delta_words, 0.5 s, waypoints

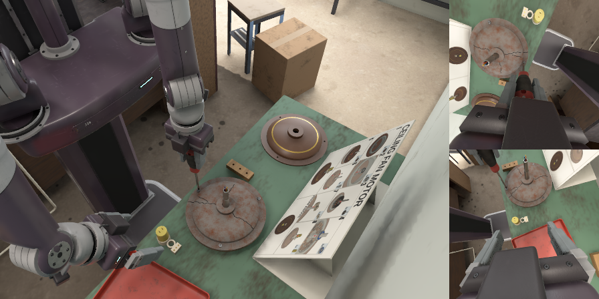R -174 659 274, 39 82 42, 73 0 -68, 94. L -77 660 469, 0 100 0, -88 0 48, 33. Base. Camera 865, 0 80 60, 100 0 0

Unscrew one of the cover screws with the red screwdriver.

R right 0 L left 4 up 1 away 5 cw 45 close 10 B500500500
